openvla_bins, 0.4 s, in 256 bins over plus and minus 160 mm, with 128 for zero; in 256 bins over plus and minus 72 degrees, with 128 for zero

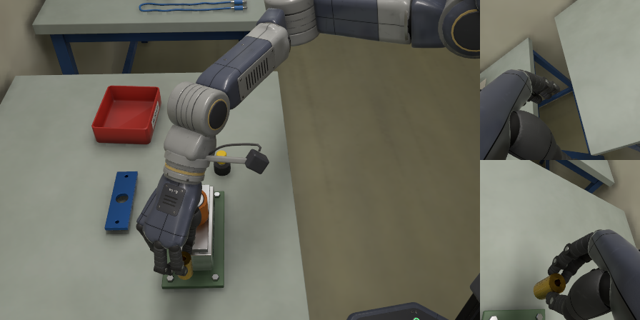R -89 152 736, 0 70 71, -40 65 -64, 16, tips 14 31 124, 25 63 126, 6 61 125, -10 40 59, -21 40 54. L 119 284 399, 1 70 71, 98 -13 12, 96, tips 15 12 123, 21 -106 124, 4 -106 125, -13 -107 122, -28 -104 102. Base. Camera 760, -1 -70 -71

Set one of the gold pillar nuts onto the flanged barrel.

130 68 129 128 116 116 3 129 131 126 128 126 127 128 126 127 127 129 127 128 128 127 128 128 128 128 128 128 255 128 128 128 128 128 128 128 128 128 128 128 128 128 128 128 128 128 128
